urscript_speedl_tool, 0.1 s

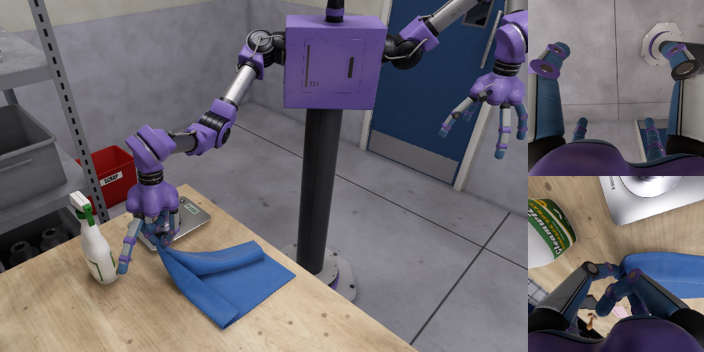R -285 710 730, -4 99 -15, 95 0 -32, 1, tips 0 -4 175, -25 0 113, -1 16 180, -140 0 160. L 632 517 972, 0 100 0, -100 0 5, 195, tips 0 110 179, 110 0 179, 0 -110 179, -110 0 179. Camera 816, 0 57 82, 100 0 0

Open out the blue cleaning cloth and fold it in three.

speedl(in_tool([0.001, -0.059, 0.130, 0.04, 0.15, -0.09]), a=5) # right
rq_move(255) # right
set_thumb([0.000, 0.000, 0.000]) # right
set_index([0.000, 0.000, 0.000]) # right
set_middle([0.000, 0.000, 0.000]) # right
set_ring([0.000, 0.000, 0.000]) # right
speedl(in_tool([0.000, 0.000, 0.000, 0.00, 0.00, 0.00]), a=5) # left
rq_move(0) # left
set_thumb([0.000, 0.000, 0.000]) # left
set_index([0.000, 0.000, 0.000]) # left
set_middle([0.000, 0.000, 0.000]) # left
set_ring([0.000, 0.000, 0.000]) # left
